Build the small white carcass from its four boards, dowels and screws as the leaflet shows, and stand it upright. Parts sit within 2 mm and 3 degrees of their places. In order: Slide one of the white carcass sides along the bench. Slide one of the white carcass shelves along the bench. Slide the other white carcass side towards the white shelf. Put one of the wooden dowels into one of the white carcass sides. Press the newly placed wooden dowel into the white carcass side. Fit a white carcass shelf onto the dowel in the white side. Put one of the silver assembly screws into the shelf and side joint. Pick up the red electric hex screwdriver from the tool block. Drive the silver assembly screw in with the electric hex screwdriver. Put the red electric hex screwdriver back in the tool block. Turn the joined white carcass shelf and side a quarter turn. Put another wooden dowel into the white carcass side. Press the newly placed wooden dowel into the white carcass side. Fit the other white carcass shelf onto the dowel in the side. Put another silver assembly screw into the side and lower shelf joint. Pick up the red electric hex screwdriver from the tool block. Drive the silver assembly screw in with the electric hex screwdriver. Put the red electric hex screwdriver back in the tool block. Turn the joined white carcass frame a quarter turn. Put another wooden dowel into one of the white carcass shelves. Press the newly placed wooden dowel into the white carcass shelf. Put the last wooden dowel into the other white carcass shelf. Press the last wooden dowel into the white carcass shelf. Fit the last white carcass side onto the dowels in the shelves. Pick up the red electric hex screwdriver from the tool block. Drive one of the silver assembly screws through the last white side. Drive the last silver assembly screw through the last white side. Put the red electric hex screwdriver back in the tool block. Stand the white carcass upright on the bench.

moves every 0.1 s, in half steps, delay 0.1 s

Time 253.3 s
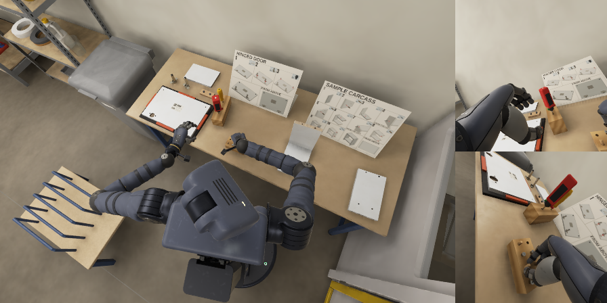C566 R474805393500600500469500595000t515536624i516558626m506544574r490540566l479539560e550741327 L422759394540574554490562422049t515485624i521421625m503421625r488421622l472418609e339724299

Rt500502499i500496498
Rt501507498i501493498m500500498r500501498l500500498
Rt501511497i501492497m500500497r500500497l501500497
Rt501510497m500500497r500500497
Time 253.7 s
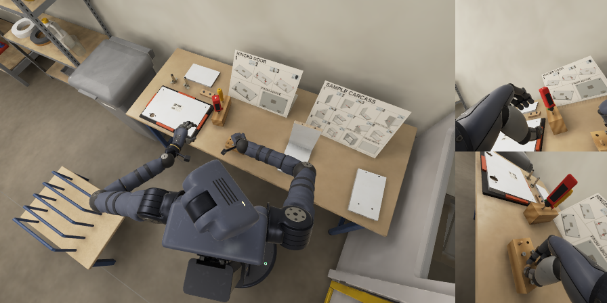C566 R474805393500600500469500595000t515537624i516555626m506544573r490540565l479539559e550741327 L422759394540574554490562422049t515485624i521421625m503421625r488421622l472418609e339724299

Rm500500497r500500497l501500497
Rm500500497r500500497
Rm500500497r500500497l500500498
Rm500500497r500500497l500500498
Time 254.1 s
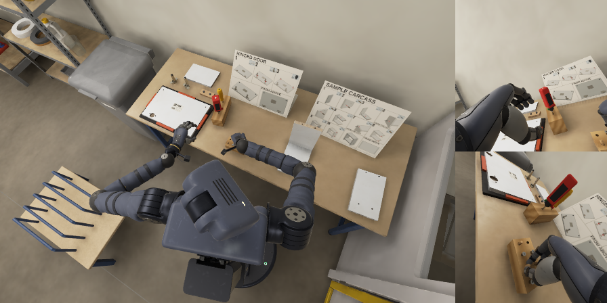C566 R474805393500600500469500595000t515537624i516555626m506544569r490540561l479539555e550741327 L422759394540574554490562422049t515485624i521421625m504421625r488421622l472418609e339724299

hold
R500500500m500500497r500501497l500501498
R500498500
R500494500m500500497l500501498
R500490500r499501499
